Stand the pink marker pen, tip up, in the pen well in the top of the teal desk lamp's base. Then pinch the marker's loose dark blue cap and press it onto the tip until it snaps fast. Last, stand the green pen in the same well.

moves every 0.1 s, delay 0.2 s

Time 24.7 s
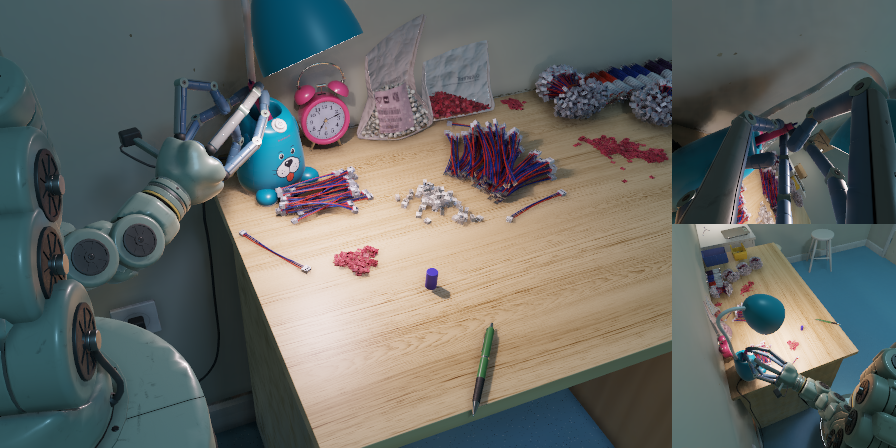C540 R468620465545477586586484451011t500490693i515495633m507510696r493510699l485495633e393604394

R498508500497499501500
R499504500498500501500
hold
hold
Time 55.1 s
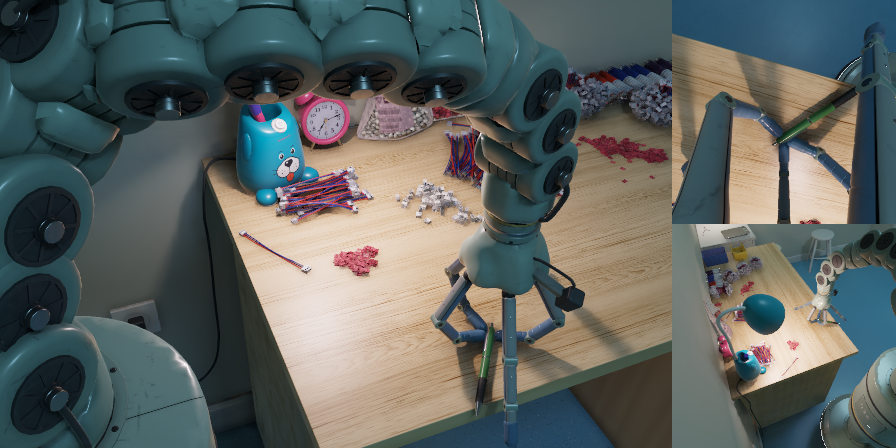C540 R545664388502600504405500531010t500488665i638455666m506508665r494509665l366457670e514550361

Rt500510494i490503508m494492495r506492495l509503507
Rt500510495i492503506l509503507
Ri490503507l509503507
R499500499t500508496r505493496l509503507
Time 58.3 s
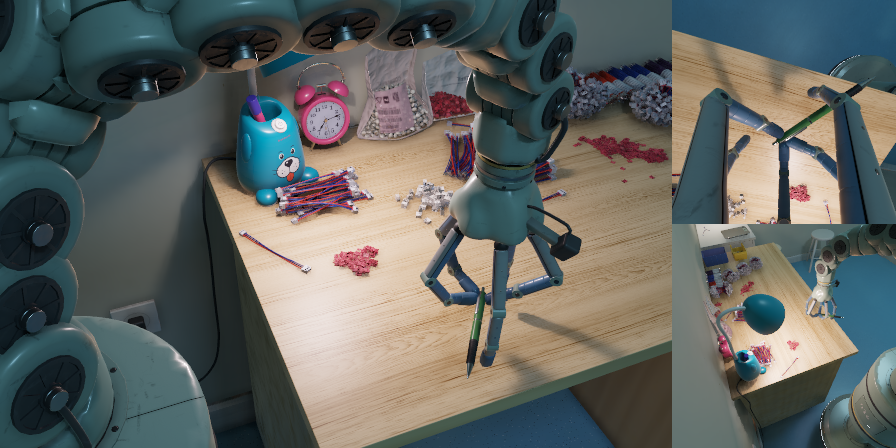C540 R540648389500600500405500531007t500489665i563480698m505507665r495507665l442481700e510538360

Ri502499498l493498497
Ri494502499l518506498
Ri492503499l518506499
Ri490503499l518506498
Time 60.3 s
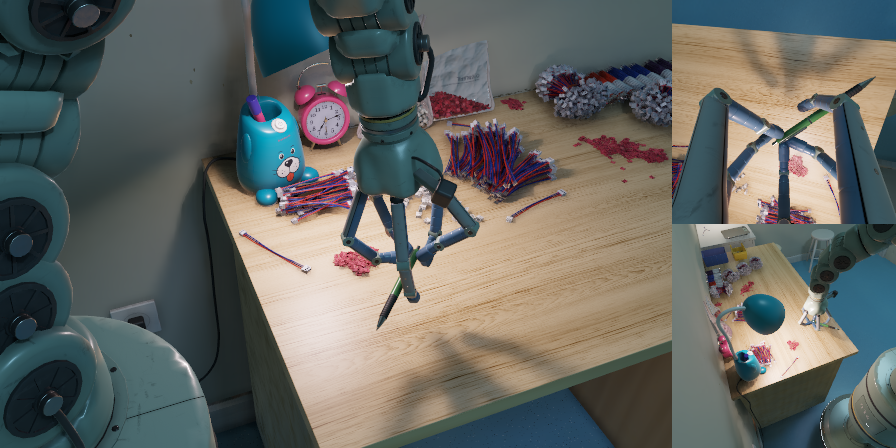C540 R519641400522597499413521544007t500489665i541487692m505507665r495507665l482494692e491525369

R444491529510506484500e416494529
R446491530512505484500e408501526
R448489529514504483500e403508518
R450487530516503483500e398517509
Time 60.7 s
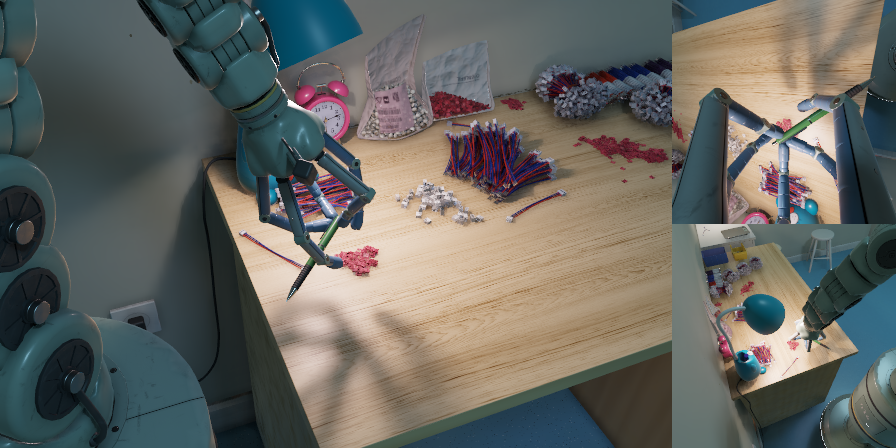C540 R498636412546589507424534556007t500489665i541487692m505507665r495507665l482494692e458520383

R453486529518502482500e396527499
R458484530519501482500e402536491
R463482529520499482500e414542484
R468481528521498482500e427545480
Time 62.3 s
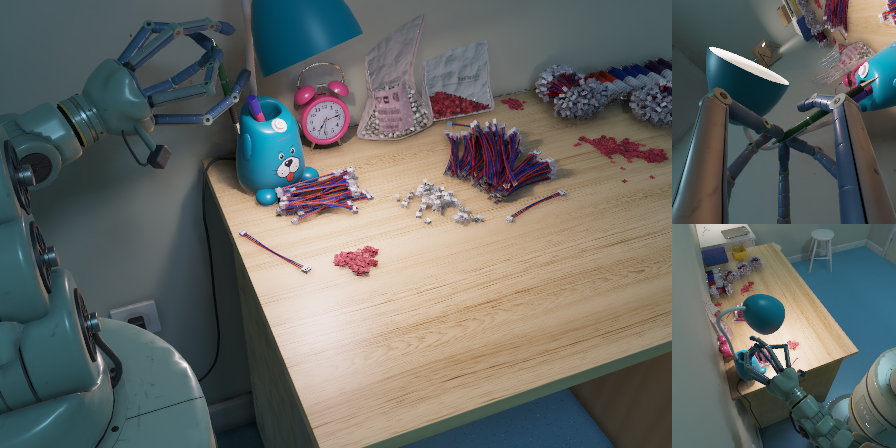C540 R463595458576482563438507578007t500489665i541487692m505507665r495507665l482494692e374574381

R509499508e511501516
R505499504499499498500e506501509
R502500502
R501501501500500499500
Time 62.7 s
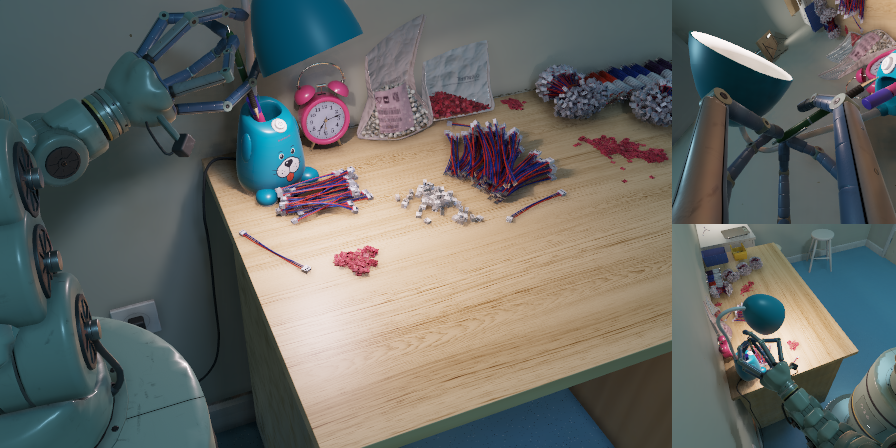C540 R467593462574476563437509577007t500489665i541487692m505507665r495507665l482494692e380575390

hold
hold
hold
R500501499501498498500
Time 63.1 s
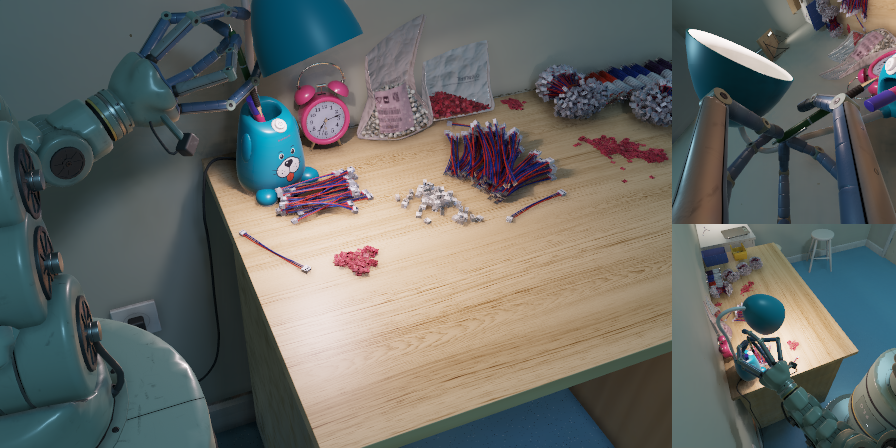C540 R468593463574475563437510577007t500489665i541487692m505507665r495507665l482494692e381575391

R499502497503497497500
R499503495506496495500e503522505
R499504494509495493500e507527512
R499503495511493492500e511532512
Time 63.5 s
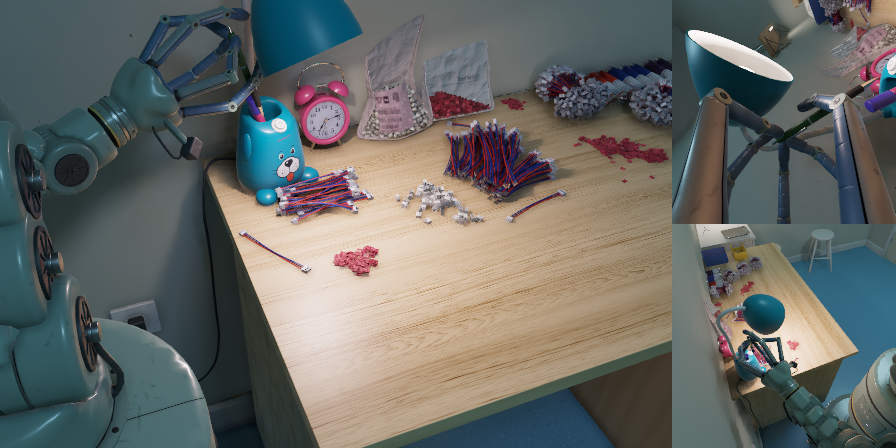C540 R467594462571471565435510575007t500489665i541487692m505507665r495507665l482494692e381579390

R499504495510493492500e513532511
R499503500508494494500
R499503506506494497500
R499501512504495500500
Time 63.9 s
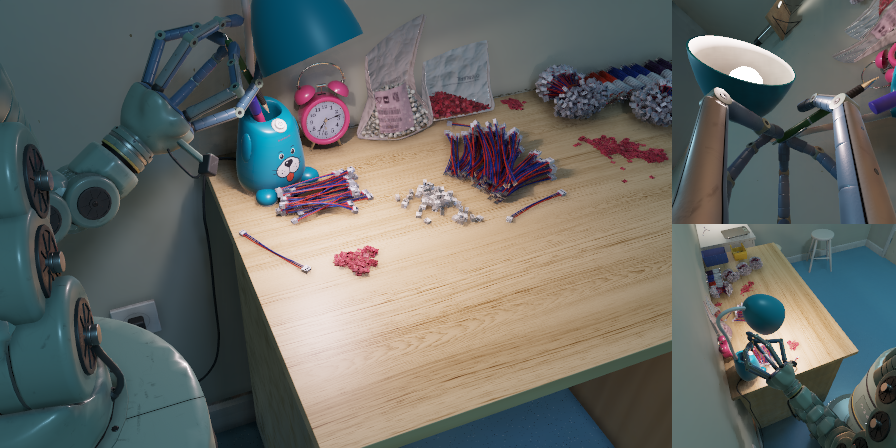C540 R467594460562456565430507571007t500489665i541487692m505507665r495507665l482494692e384590395

R500501514501496501500
R500502513500496502500
R502504510500496503500e506498505
R503507507499496503500e505498506
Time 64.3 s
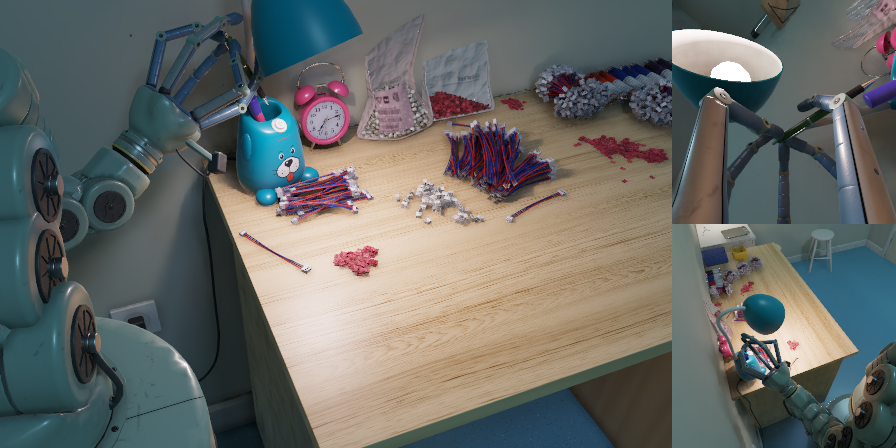C540 R466595465558453567425503566007t500489665i541487692m505507665r495507665l482494692e389593398

R505509503499496504500e505502504
R506510501499496504500e505505500
R507510501499496504500e505505498
R507510502498495505500e505504499
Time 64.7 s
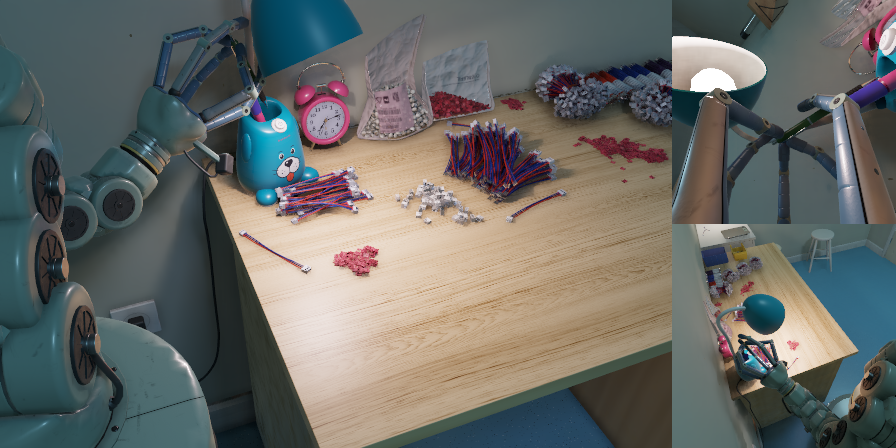C540 R467598468556457571422499562007t500489665i541487692m505507665r495507665l482494692e391593400

R507509503497495505500e505501499
R507509504497495505500e505499499
R506509504496495505500e505498500
R505509504495495504500
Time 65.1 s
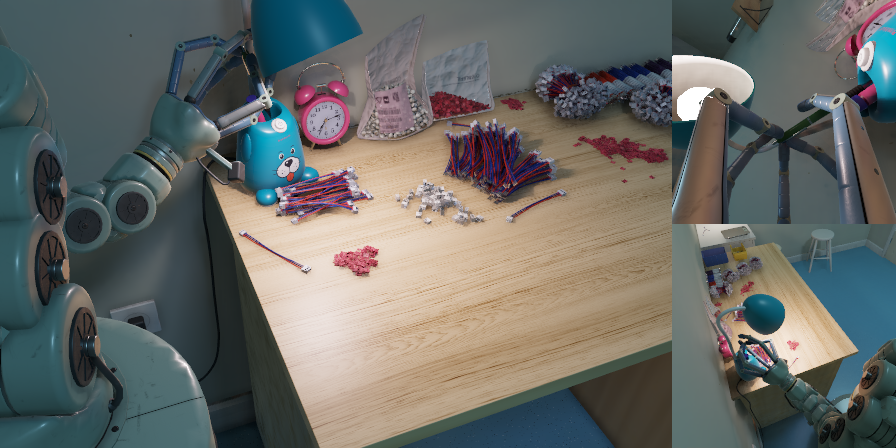C540 R470602469553462576418496556007t500489665i541487692m505507665r495507665l482494692e393595400

R504506505495495504500
R504505506496496504500
R504505505496496503500e505497499
R503505504496497502500e506496504
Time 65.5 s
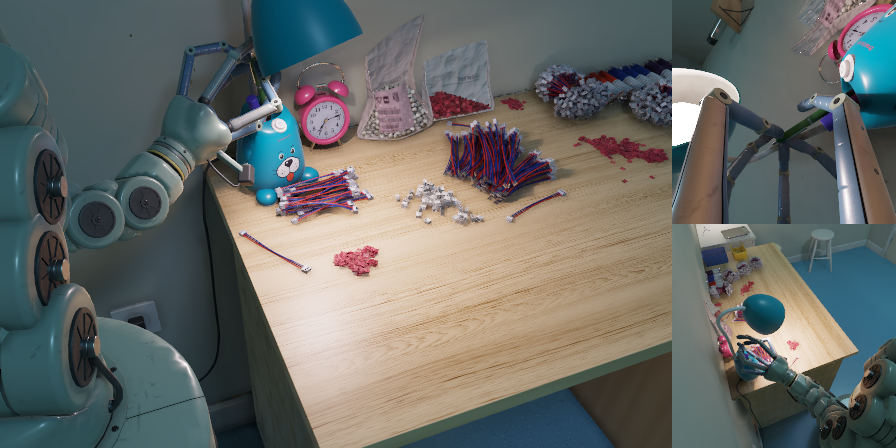C540 R472606471549470582414495550007t500489665i541487692m505507665r495507665l482494692e395595399

R501503502e504497505
R501502501499499501500e502496503
Re501499500
hold
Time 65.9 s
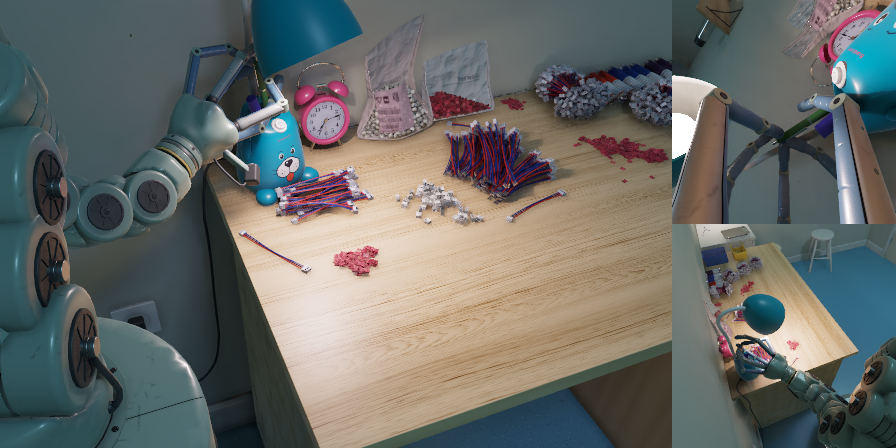C540 R473608473547475584412495547007t500489665i541487692m505507665r495507665l482494692e397593399

hold
hold
Rt500481509i499500499m500499500r500499500l501500499
hold
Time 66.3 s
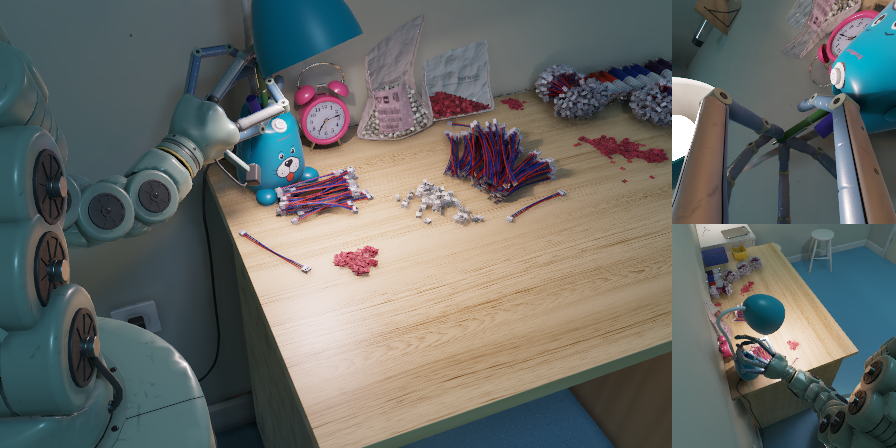C540 R473608473547475585412494547007t500489665i541487692m505507665r495507665l482494692e398593400

Rt500480508
Rt500490506
Rt500495506
Rt500497506
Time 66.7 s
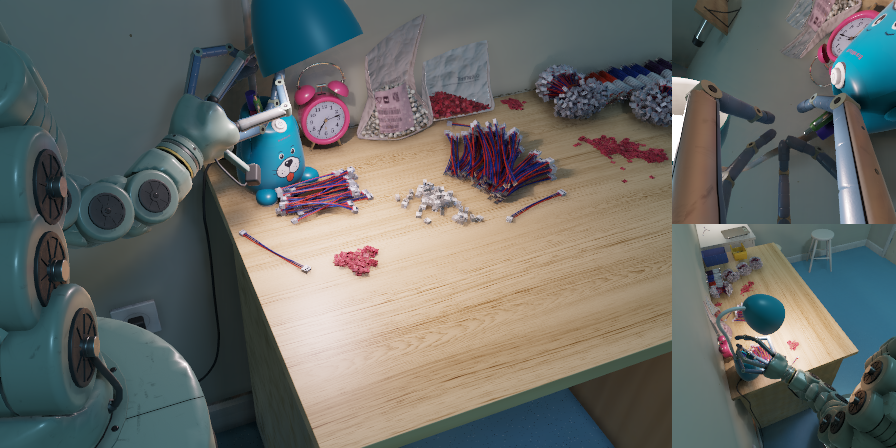C540 R473608473547475585412494547021t500468675i540487692m505507665r495507665l483494691e398593399

Rt500495505
Rt500492505
Rt500491505
Rt500491504
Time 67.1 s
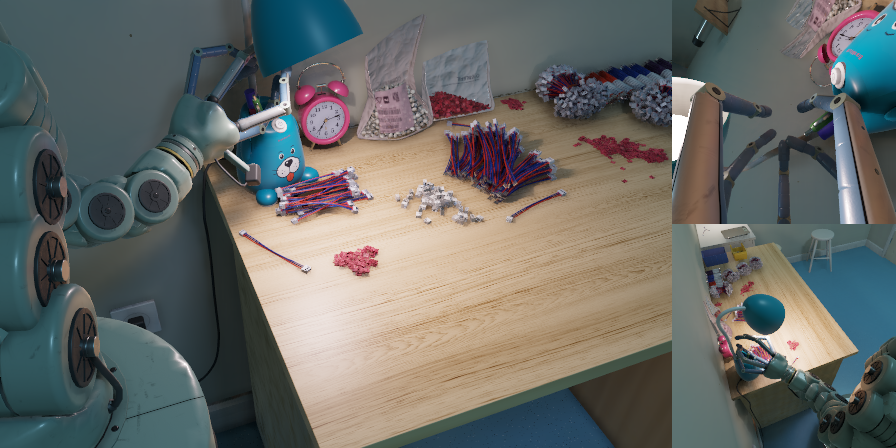C540 R473608473547475585412494547026t500460683i540487692m505507665r495507665l483494691e398593399

Rt500491504
Rt500491504
Rt500491503
R500500499t500494502
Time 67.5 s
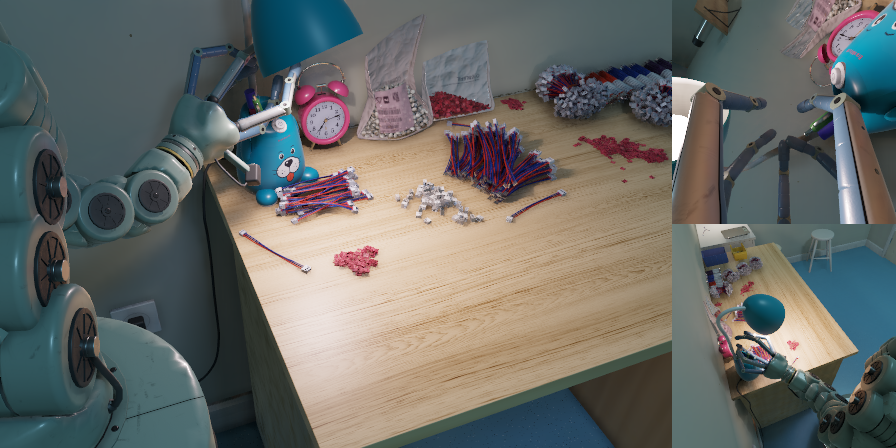C540 R473608473547475585412494547034t500448689i540487692m505507665r495507665l483494691e398593399

R500500497
R499500494500501500500t500499500
R498501491501502499500
R497503488502503499500
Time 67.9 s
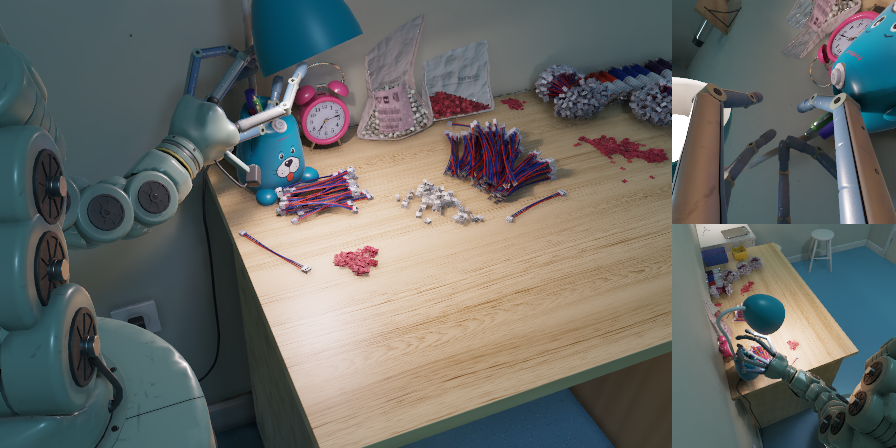C540 R473608472547475585412494547039t500440692i540487692m505507665r495507665l483494691e398593399

R496505485502504500500
R494505482502504500500
R493506480502504499500
R490506478502504498500
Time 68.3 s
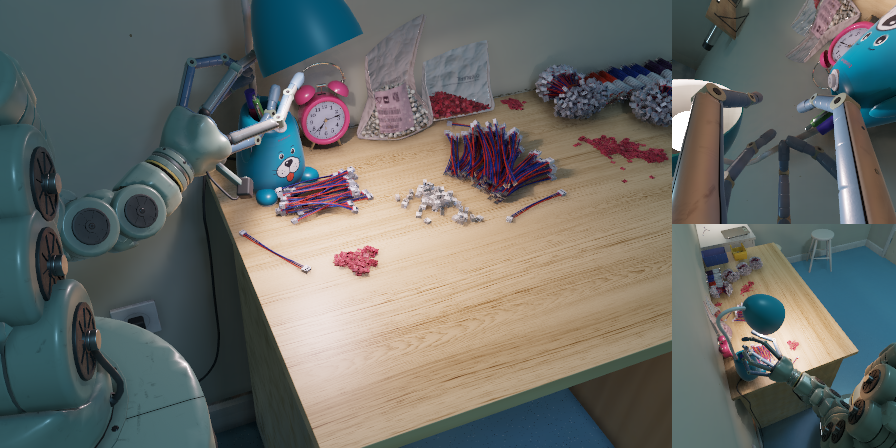C540 R471609466550473582414494550039t500440692i540487692m505507665r495507665l483494691e394596398

R485504476503504498500
R477503478503503498500
R469503481503501499500
R463502485503500499500e469504481
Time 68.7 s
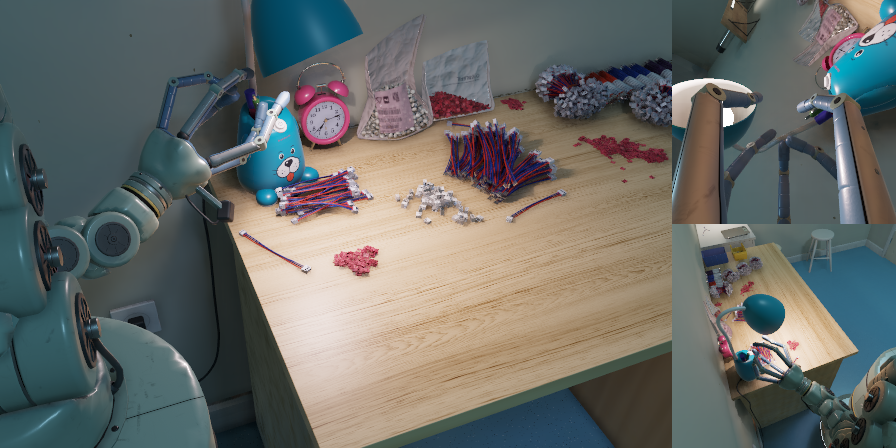C540 R467611457554469579416494555039t500440692i540487692m505507665r495507665l483494691e387601394

R461501487503499499500e470501481
R465500490e475500484
R475499493
R486499497501500500500
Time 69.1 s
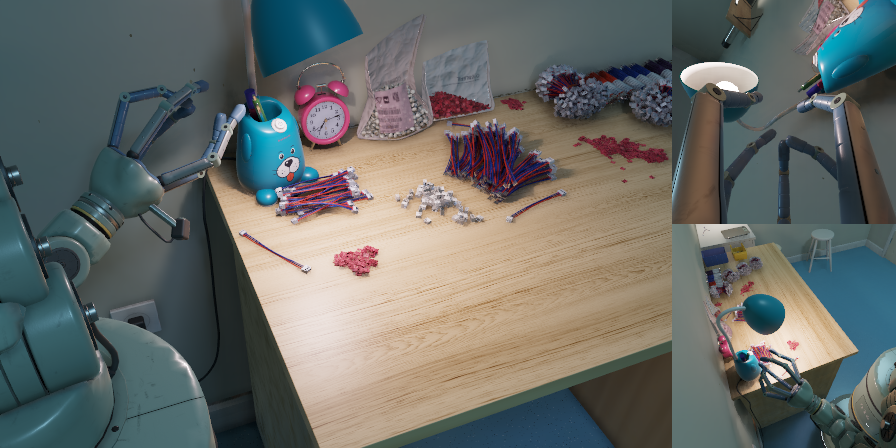C540 R452612450552466578416494554039t500440692i540487692m505507665r495507665l483494691e374603386

R493499499
R497500500
hold
hold
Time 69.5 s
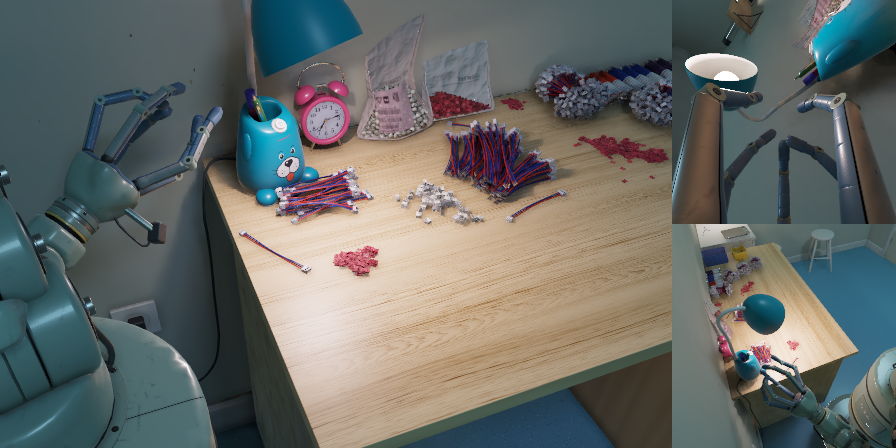C540 R446611449552465578416493554039t500440692i540487692m505507665r495507665l483494691e369602382

hold
hold
hold
hold
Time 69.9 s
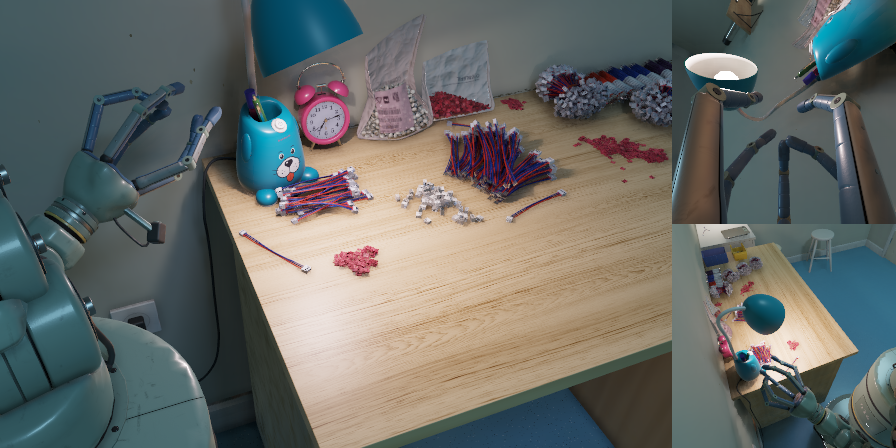C540 R446611449552465578416493554039t500440692i540487692m505507665r495507665l483494691e369602382

hold
hold
hold
hold
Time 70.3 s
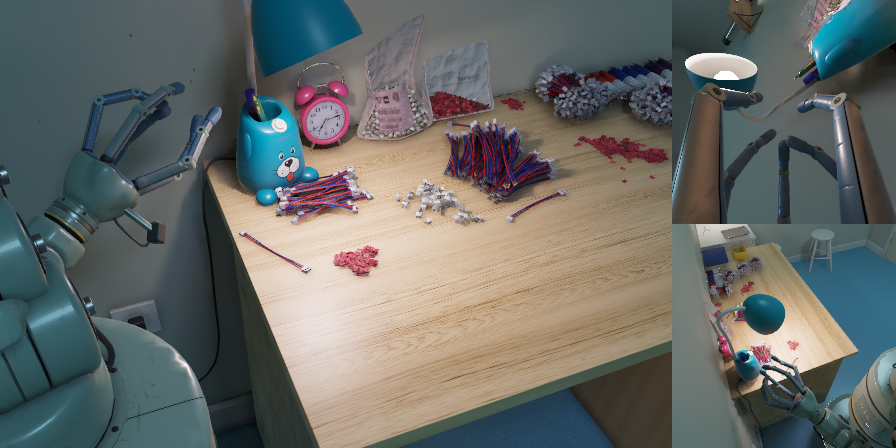C540 R446611449552465578416493554039t500440692i540487692m505507665r495507665l483494691e369602382

hold
hold
hold
hold
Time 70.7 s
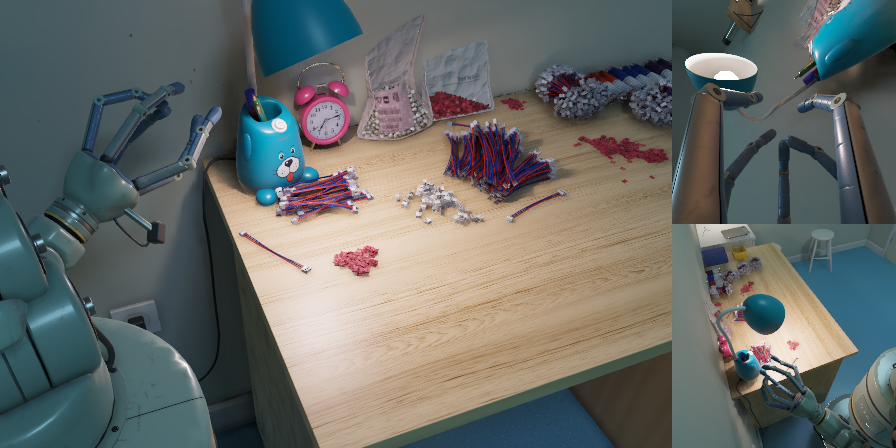C540 R446611449552465578416493553039t500440692i540487692m505507665r495507665l483494691e369602382

hold
hold
hold
hold
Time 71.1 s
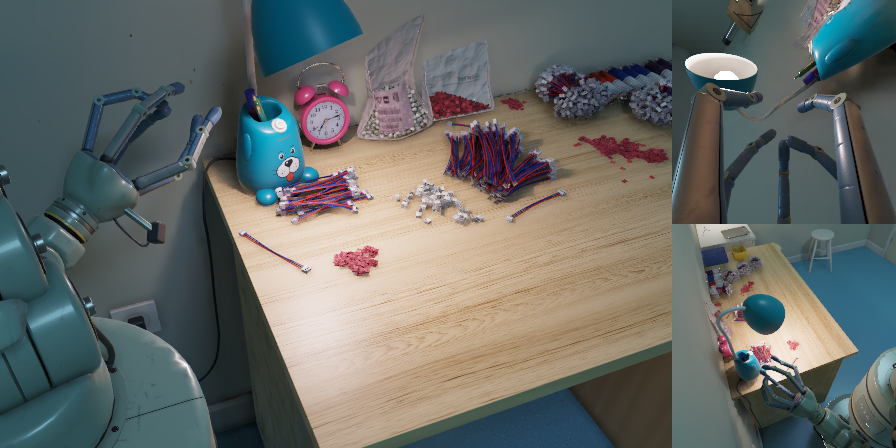C540 R446611449552465578416493554039t500440692i540487692m505507665r495507665l483494691e369602382

done
